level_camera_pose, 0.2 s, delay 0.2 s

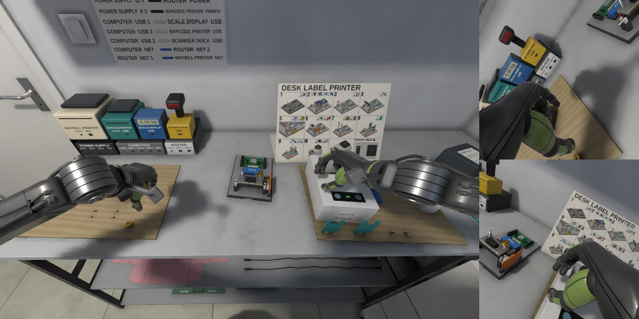R 230 409 358, -26 94 23, -8 -26 96, 29, tips 15 25 125, 23 69 125, 6 69 125, -10 40 66, -22 39 59. L -257 444 326, -20 98 5, -17 2 -99, 40, tips 14 -9 125, 15 -84 126, 6 -43 74, -10 -40 66, -22 -39 60. Base. Head 0 43. Camera 1381, 0 69 73, 100 0 0
R557602339474594523492474596029t500500500i500500500m500500500r500500500l500500500 L436611331480598505483502401040t500500500i500500500m500500500r500500500l500500500 B500500500 E500500

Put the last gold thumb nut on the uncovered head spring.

Rm500499500 L419623324497600503497502400040r500499500
